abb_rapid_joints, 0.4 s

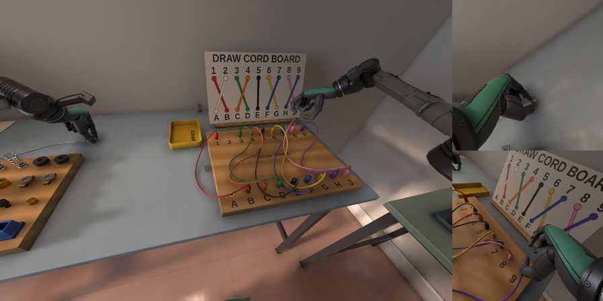R joints 107 54 -85 42 127 -75 -39, 660 -407 875, -14 33 -93, 87 49 4, 13, tips 17 27 106, 17 68 108, 6 43 74, -10 40 66, -21 39 60. L joints 98 55 -80 80 62 -60 40, 699 335 815, 1 -1 -100, -99 -16 -1, 1, tips 15 -35 125, 16 -57 125, 6 -43 72, -10 -40 63, -21 -39 57. Torso joints 128. Base. Camera 214 -18 1164, 71 -18 -69, -19 -98 6
T_ROB_R: MoveAbsJ [106.6,53.6,-85.5,41.9,127.2,-75.3,-38.5], vmax, fine, tool0;
T_ROB_R: g_MoveTo 13.4;
T_ROB_R: Set_thumb [17.3,27.1,106.3];
T_ROB_R: Set_index [17.1,67.6,108.2];
T_ROB_R: Set_middle [6.1,43.3,73.9];
T_ROB_R: Set_ring [-9.7,40.0,66.0];
T_ROB_R: Set_little [-21.3,39.1,59.6];
T_ROB_L: MoveAbsJ [97.5,54.9,-80.4,79.7,62.3,-60.5,39.6], vmax, fine, tool0;
T_ROB_L: g_MoveTo 0.7;
T_ROB_L: Set_thumb [14.9,-34.6,124.6];
T_ROB_L: Set_index [16.1,-57.2,125.4];
T_ROB_L: Set_middle [6.4,-43.4,71.5];
T_ROB_L: Set_ring [-9.8,-40.3,63.2];
T_ROB_L: Set_little [-21.2,-39.5,56.9];
Set_torso [128.3];
Set_base [0.0,0.0,0.0];

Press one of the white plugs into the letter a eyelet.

T_ROB_R: MoveAbsJ [106.6,53.5,-85.5,41.7,127.2,-75.4,-38.5], vmax, fine, tool0;
T_ROB_R: Set_thumb [17.2,27.0,106.3];
T_ROB_R: Set_index [17.2,67.9,107.9];
T_ROB_R: Set_middle [6.0,43.3,74.0];
T_ROB_R: Set_ring [-9.8,40.0,65.9];
T_ROB_R: Set_little [-20.9,39.2,59.4];
T_ROB_L: MoveAbsJ [97.4,54.8,-80.5,79.6,62.1,-60.3,39.6], vmax, fine, tool0;
T_ROB_L: g_MoveTo 0.1;
T_ROB_L: Set_thumb [15.9,-47.5,120.9];
T_ROB_L: Set_index [17.8,-46.6,122.0];
T_ROB_L: Set_middle [6.4,-43.5,67.1];
T_ROB_L: Set_ring [-9.7,-40.3,59.0];
T_ROB_L: Set_little [-20.7,-39.5,53.8];
